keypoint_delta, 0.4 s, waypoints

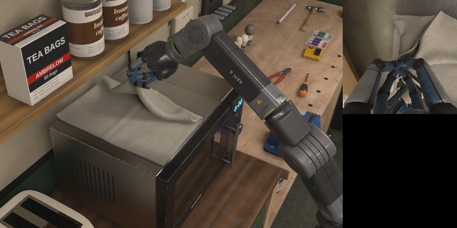R -78 669 1005, -67 69 26, 20 51 -83, 2, tips 0 -8 143, 10 -3 144, -4 9 145, -7 -1 143. Camera 1093, 2 62 78, 100 -3 0

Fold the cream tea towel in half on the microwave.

R449547458524533470528525478t500506496i486503492m504485491r512501492
